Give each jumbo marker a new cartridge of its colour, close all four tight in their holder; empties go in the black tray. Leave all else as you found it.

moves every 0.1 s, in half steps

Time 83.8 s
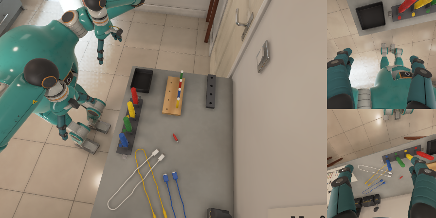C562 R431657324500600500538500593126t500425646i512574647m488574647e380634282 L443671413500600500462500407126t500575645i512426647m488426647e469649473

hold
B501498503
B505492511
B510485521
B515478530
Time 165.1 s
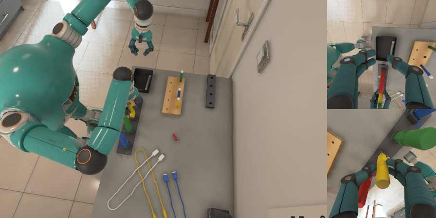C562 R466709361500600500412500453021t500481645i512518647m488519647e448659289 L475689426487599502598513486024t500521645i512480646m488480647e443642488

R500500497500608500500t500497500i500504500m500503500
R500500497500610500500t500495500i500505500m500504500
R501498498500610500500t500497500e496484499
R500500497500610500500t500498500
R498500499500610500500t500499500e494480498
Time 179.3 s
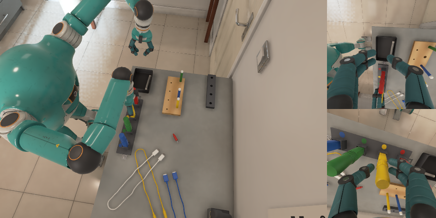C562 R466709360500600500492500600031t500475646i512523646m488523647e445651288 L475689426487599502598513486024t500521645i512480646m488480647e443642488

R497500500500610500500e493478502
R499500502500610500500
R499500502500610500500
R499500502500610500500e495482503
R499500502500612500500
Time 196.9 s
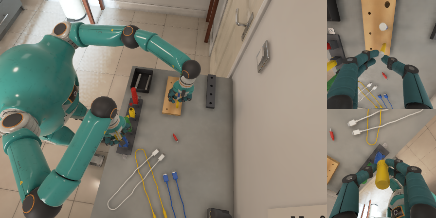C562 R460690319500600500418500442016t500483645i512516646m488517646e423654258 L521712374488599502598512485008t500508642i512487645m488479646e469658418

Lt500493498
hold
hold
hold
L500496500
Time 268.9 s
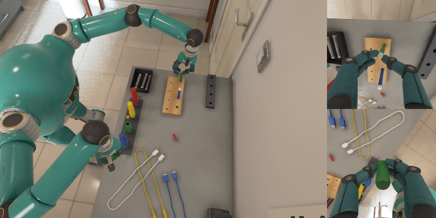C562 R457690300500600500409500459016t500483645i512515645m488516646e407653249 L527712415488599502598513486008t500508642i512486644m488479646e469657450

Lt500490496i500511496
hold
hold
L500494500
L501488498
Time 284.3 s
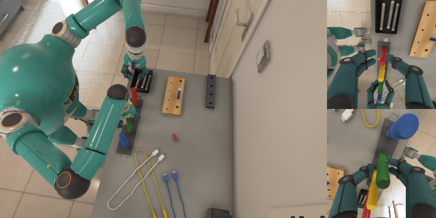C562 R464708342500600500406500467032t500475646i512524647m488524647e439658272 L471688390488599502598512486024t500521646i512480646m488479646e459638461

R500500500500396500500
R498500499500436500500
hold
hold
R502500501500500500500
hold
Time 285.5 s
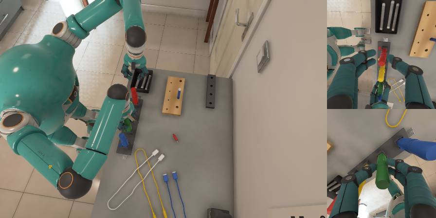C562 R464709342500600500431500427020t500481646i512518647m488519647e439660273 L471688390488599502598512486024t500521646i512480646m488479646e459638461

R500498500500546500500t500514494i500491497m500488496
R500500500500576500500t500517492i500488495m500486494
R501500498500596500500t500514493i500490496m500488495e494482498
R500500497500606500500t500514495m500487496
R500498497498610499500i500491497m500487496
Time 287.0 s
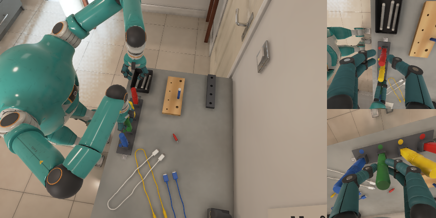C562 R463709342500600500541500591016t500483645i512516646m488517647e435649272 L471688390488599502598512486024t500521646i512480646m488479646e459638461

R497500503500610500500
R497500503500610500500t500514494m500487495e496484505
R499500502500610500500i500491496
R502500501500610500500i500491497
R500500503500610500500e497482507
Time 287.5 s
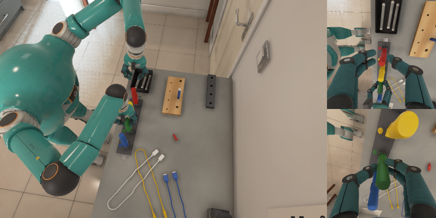C562 R463709342500600500599500511016t500483645i512516646m488517647e434645273 L471688390488599502598512486024t500521646i512480646m488479646e459638461

R500500503500610500500
R502500501500610500500
R503500500500612500500e493480505
R502500501500610500500
R502500501501610498500
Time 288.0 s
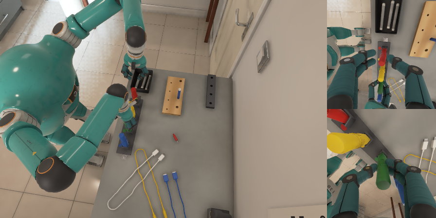C562 R463709343500600500559500419016t500483645i512516646m488517647e433640275 L471688390488599502598512486024t500521646i512480646m488479646e459638461

R503500500501604498500e493482505
R501500498500564500500
R500498500500522500500t500512495i500492497m500488496
Rt500510497i500494498m500490497
hold
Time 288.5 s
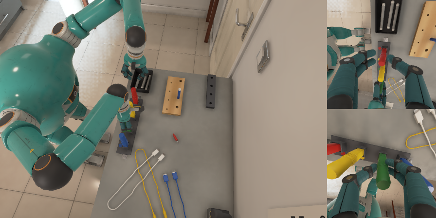C562 R463709343500600500513500401017t500483645i512516646m488517647e432637276 L471688390488599502598512486024t500521646i512480646m488479646e459638461

Rt500507497i500496498m500492497
R500500500500498500500t500503499i500498500m500497500
R500500500500490500500t500500499i500501500m500501500
R499500502500454500500t500498500i500502500m500502500
R499500502500418500500t500497500i500503500m500503500
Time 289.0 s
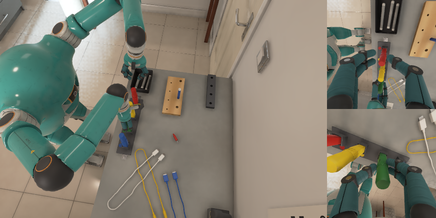C562 R463709343500600500537500407021t500481646i512519646m488519647e433638276 L471688390488599502598512486024t500521646i512480646m488479646e459638461

R498500499500398500500t500496500i500504500m500504500e505516497
R498500499500392500500t500495500i500505500m500505500
R498500499500390500500i500503500m500503499
R498502499500390500500i500502500e505516497
R498502499500390500500
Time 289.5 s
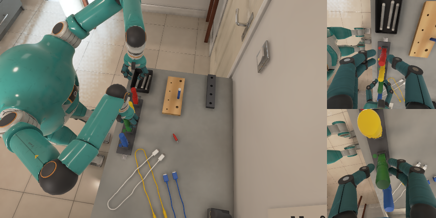C562 R463709343500600500599500483031t500475646i512523646m488524646e434643274 L471688390488599502598512486024t500521646i512480646m488479646e459638461

R500500497498390499500
R500500497500390500500e504516495
R500500497500390500500
R501500498500390500500e504514498
R503500500500390500500
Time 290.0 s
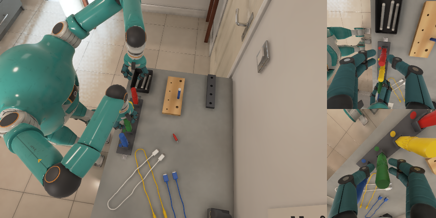C562 R463709342500600500564500576031t500475646i512523646m488524646e435648273 L471688390488599502598512486024t500521646i512480646m488479646e459638461

R501500498500390500500
R501500498500390500500e504514498
R501500498498390499500
R503500500498390499500e504510501
R503500500500388500500
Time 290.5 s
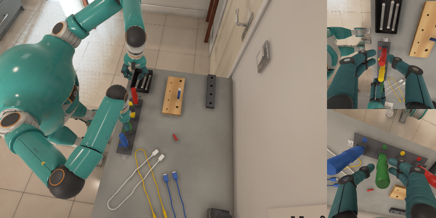C562 R463709342500600500466500594031t500475646i512523646m488524646e436652272 L471688390488599502598512486024t500521646i512480646m488479646e459638461

R503500500500390500500
R502500501500390500500e504512501
R502500501500390500500
R502500501500390500500
R500500503500390500500e506514502
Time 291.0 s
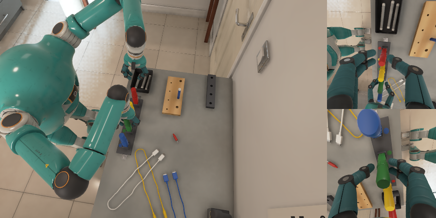C562 R464709342500600501402500518031t500475646i512523646m488524646e438656272 L471688390488599502598512486024t500521646i512480646m488479646e459638461

R500500503498390499500
R500500503498390499500e505508504
R499500502500388500500
R499498502500396500500
R500500500500436500500
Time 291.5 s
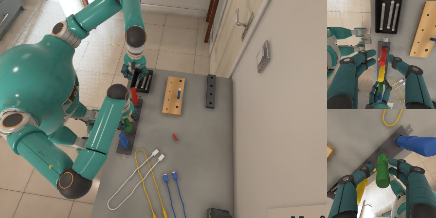C562 R464709343500600500430500429031t500475646i512523646m488524646e439660273 L471688390488599502598512486024t500521646i512480646m488479646e459638461

R502500501500478500500
hold
hold
R500502500500502500500t500505500i500496500m500497500
R500502500500504500500i500495500m500496500
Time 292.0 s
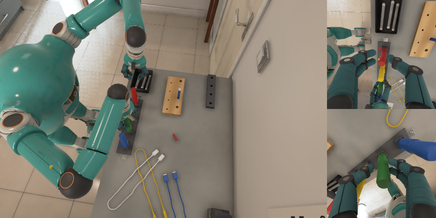C562 R464709343500600500432500426027t500478646i512522647m488523646e439660273 L471688390488599502598512486024t500521646i512480646m488479646e459638461

R500500500500506500500t500505500m500496500
R500500500500514500500t500505500i500495500m500496500
R501500498500544500500i500496500m500496500e497488500
R500500497500578500500t500501500m500496500
R500500497500598500500t500507498i500496499m500496499
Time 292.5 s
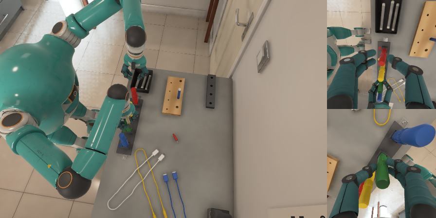C562 R464709342500600500408500461019t500481646i512517647m488519647e439658273 L471688390488599502598512486024t500521646i512480646m488479646e459638461

R500502497500606500500t500518492i500488495m500488495e496488499
R500500497500610500500t500521490i500485494m500485494
R497498497500610500500t500519491i500486494e493482497
R498498499500610500500i500485495m500485495
R498500499500610500500t500518492i500486495
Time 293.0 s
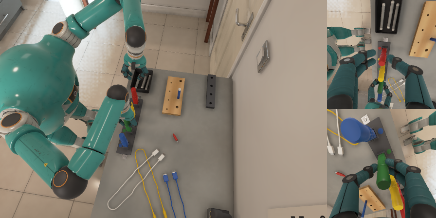C562 R464709342500600500419500559016t500484645i512516646m488518646e437655272 L471688390488599502598512486024t500521646i512480646m488479646e459638461

R498500499500610500500e494486498
R498500499500610500500t500517493i500487495m500486495
R497498500500612500500
R497500500500612500500t500516493e494482501
R499500502500610500500i500488495m500487495
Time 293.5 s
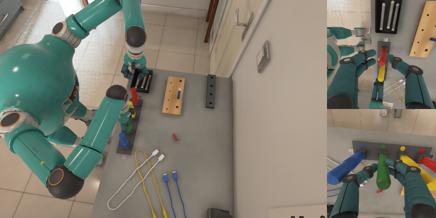C562 R463709342500600500511500599016t500484645i512516646m488518646e436651272 L471688390488599502598512486024t500521646i512480646m488479646e459638461

R499500502500610500500i500488496
R499500502500610500500t500515494m500487496e495482503
R499500502500612500500
R499500502500610500500
R500500500500610500500e495482503
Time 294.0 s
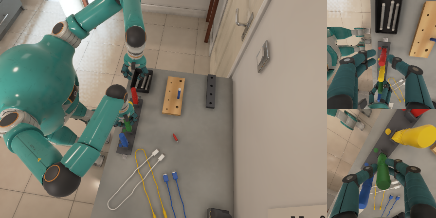C562 R463709342500600500591500541016t500484645i512516646m488518646e435647273 L471688390488599502598512486024t500521646i512480646m488479646e459638461

R502500501500610500500
R500500503500610500500t500514494i500489496m500488496
R500500503500610500500e497482507
R500500503500610500500t500513495i500490496m500489496
R502500501500612500500
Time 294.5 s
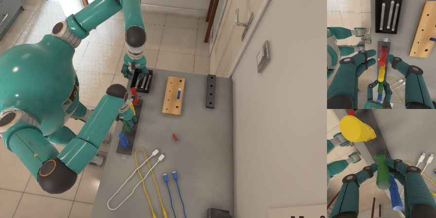C562 R463709343500600500581500442016t500484645i512516646m488518646e434642274 L471688390488599502598512486024t500521646i512480646m488479646e459638461

R502500501500612500500e495482506
R502500501500610500500
R503500500500602500500
R503500500500564500500
hold
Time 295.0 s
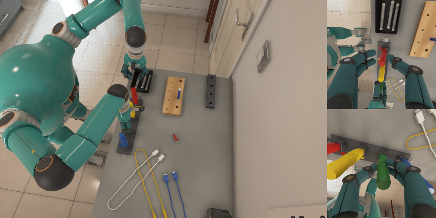C562 R464709343500600500515500401016t500484645i512516646m488518646e433639276 L471688390488599502598512486024t500521646i512480646m488479646e459638461

R500500500500504500500
hold
hold
R500500500500496500500t500510496i500493497m500492497
R498500499500488500500t500503499i500497499m500497499
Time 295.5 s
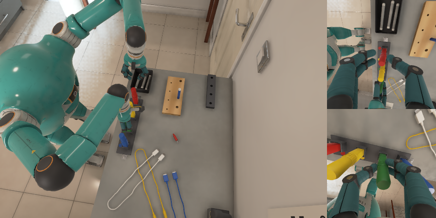C562 R464709343500600500514500401016t500484645i512516646m488518646e433639276 L471688390488599502598512486024t500521646i512480646m488479646e459638461

R498500499500456500500t500499500i500501500m500501500e500500500
R497500500500420500500t500498500i500502500m500502500
R499500502500402500500t500497500i500503500m500503500
R498500499500398500500t500496500i500504500m500504500
R498500499500398500500t500494500i500505500m500505500e502512494
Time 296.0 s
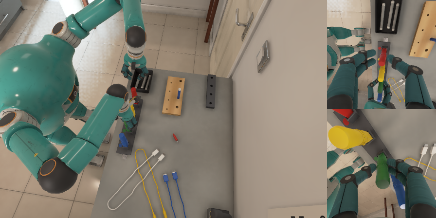C562 R463709343500600500575500434024t500479646i512520646m488521646e434642275 L471688390488599502598512486024t500521646i512480646m488479646e459638461

R498500499500400500500t500496500i500504500m500502500
R498500499500400500500i500502500
R500500497500398500500e502514494
R500500497500398500500
R498498499500398500500
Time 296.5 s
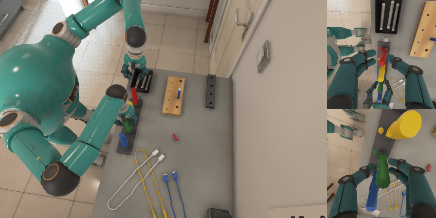C562 R463709342500600500595500533031t500476646i512523646m488524647e435646273 L471688390488599502598512486024t500521646i512480646m488479646e459638461

R500498497500398500500e503512497
R501500498500400500500
R501500498500400500500
R501502498500398500500e504514498
R501502498500398500500
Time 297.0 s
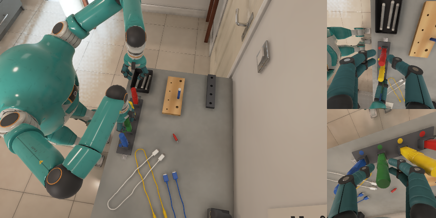C562 R463709342500600500528500596031t500476646i512523646m488524647e435650272 L471688390488599502598512486024t500521646i512480646m488479646e459638461

R503500500500398500500
R503500500500398500500e504512501
R503500500500398500500
R502500501498400499500
R502500501498400499500e506512502
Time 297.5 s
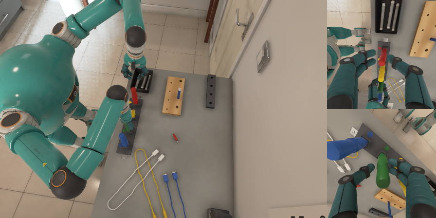C562 R463709342500600500437500578031t500476646i512523646m488524647e437654272 L471688390488599502598512486024t500521646i512480646m488479646e459638461

R502500501500398500500
R502500501500398500500
R502502501500398500500e505510504
R502500501500406500500
R499500502500442500500
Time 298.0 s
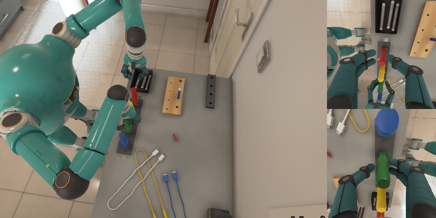C562 R464709342500600500400500500031t500476646i512523646m488524647e438657272 L471688390488599502598512486024t500521646i512480646m488479646e459638461

R499500502500480500500
R500500500
hold
Rt500505500i500496500m500496500
Ri500495500m500490500
R500500500500502500500t500505500m500495500
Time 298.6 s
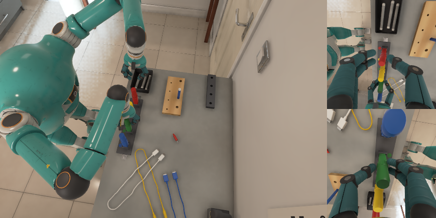C562 R464709342500600500400500496023t500480646i512520647m488519647e438657272 L471688390488599502598512486024t500521646i512480646m488479646e459638461

R500500500500506500500t500505500i500495500m500495500
R500500500500516500500t500501500i500495500m500500499
R500502500500544500500t500505498i500497499m500496499
R498502499500576500500t500516493i500490496m500487495e497490500
R498500499500594500500t500524489i500485494m500481493
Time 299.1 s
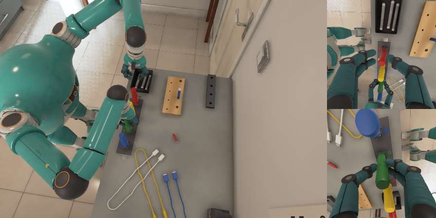C562 R464709342500600500404500529018t500482645i512516646m488517646e438656272 L471688390488599502598512486024t500521646i512480646m488479646e459638461

R498500499500600500500i500485493e496484502
R498500499500602500500i500484493m500480492
R500500497500602500500
R500500497500602500500t500522489e496486502
R500500500500602500500t500521490i500485494
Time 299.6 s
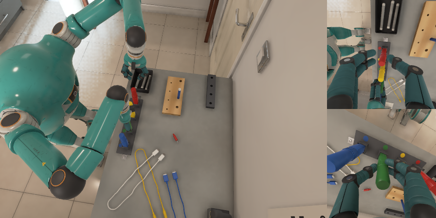C562 R463710342500600500477500597015t500484645i512515646m488517646e436653272 L471688390488599502598512486024t500521646i512480646m488479646e459638461

R499498502500602500500t500522489i500484494e496484502
R497498500500604500500
R497500500500604500500t500521490i500485494e495480503
R499500502500602500500t500522490i500484494
R499500502500602500500t500521490i500485494
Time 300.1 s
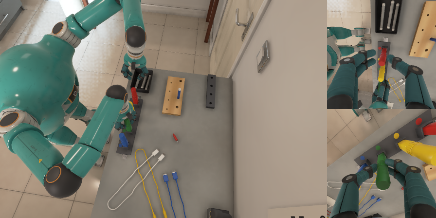C562 R463709342500600500568500574015t500484645i512515646m488517646e435648273 L471688390488599502598512486024t500521646i512480646m488479646e459638461

R500500503500598500500t500520491m500481493
R500500503500574500500
R499500502500550500500i500486495e496488502
R500500500500538500500
R500498500500536500500
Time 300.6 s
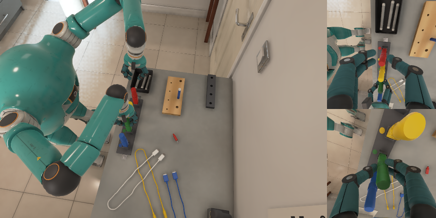C562 R463710342500600500597500525015t500484645i512516646m488517646e435646273 L471688390488599502598512486024t500521646i512480646m488479646e459638461

R499500502500536500500
R499500502500534500500
R500500500500534500500
R500500500500536500500t500519492i500487495m500482493
R500500500500536500500t500521490i500485494m500480492
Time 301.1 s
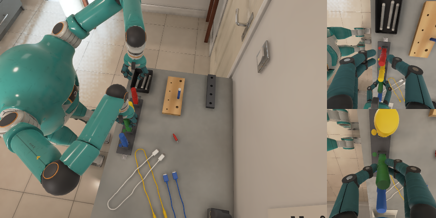C562 R463710343500600500600500491016t500484645i512515646m488517646e435645274 L471688390488599502598512486024t500521646i512480646m488479646e459638461

R500500500500536500500t500524488i500483493m500478491e496488502
R502500501500536500500t500526486i500481491m500476489
R502500501500534500500
R502500501500526500500i500482492
R500500500500518500500t500526486i500481492
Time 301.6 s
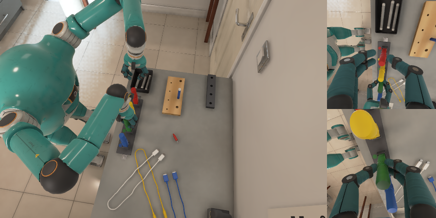C562 R463710343500600499593500464015t500484645i512515645m488517646e434643275 L471688390488599502598512486024t500521646i512480646m488479646e459638461

R500498500500514500500
R500498500500514500500
R500498500500514500500t500527485m500475488
R500498500501512498500t500527486
R500498500502512501500
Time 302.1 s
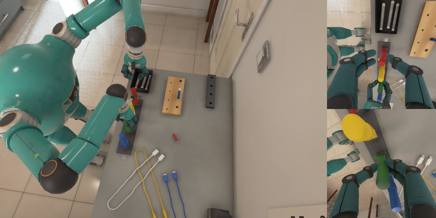C562 R463710343500600500589500454015t500484645i512515646m488517646e434643274 L471688390488599502598512486024t500521646i512480646m488479646e459638461

R500498500502514501500
R500500500498496499500
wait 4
Rt500514494i500490496m500487495
Rt500499500i500499500m500499500
Rt500499500i500501500m500501500
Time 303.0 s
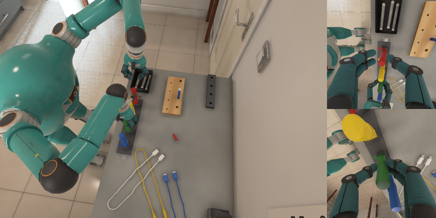C562 R463710343501600499589499455018t500482645i512516646m488518647e434643275 L471688390488599502598512486024t500521646i512480646m488479646e459638461

Rt500498500i500503500m500502500
Rt500497500i500504500m500503500
Rt500494500i500507500m500506500
Ri500506500
Rm500503500
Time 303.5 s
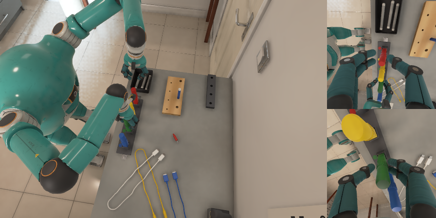C562 R463710343500600499589499454031t500476645i512523646m488524647e434643275 L471688390488599502598512486024t500521646i512480646m488479646e459638461

hold
hold
R500488500500502500500
R502468501502508501500
R502446501502514501500
R500426500500518500500
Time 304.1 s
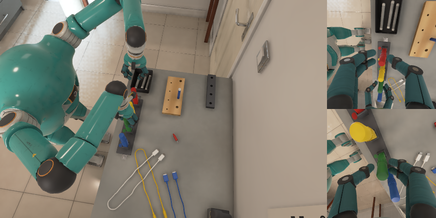C562 R463703343500600500586500449032t500475645i512524646m488524647e433641275 L471688390488599502598512486024t500521646i512480646m488479646e459638461

R497422497500524500500i500501501
R498434493502526501500e479466501
R498458483502536501500t500499500
R497482469500550500500
R495500458500560500500
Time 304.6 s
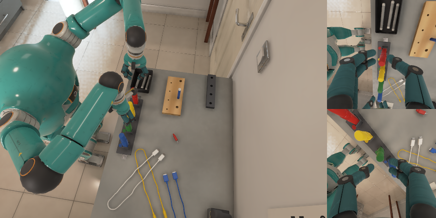C562 R463689339500600501566501424033t500474645i512525647m488524647e427634273 L471688390488599502598512486024t500521646i512480646m488479646e459638461

R495508455499566502500
R495512455499566502500
R492514455500566500500
R493512461500558500500e470500473
R495508471500544500500e477496484
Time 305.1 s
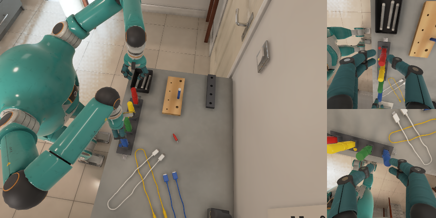C562 R461692327500600501511501401033t500474645i512525647m488524647e419635265 L471688390488599502598512486024t500521646i512480646m488479646e459638461

R497504482500526500500
R499502492499510502500
hold
hold
hold
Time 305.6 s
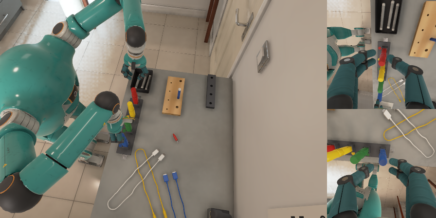C562 R461692325499600501499501400033t500474645i512525647m488524647e418635263 L471688390488599502598512486024t500521646i512480646m488479646e459638461

R501520498
R504542498
R504558498
R501566498
R497560500
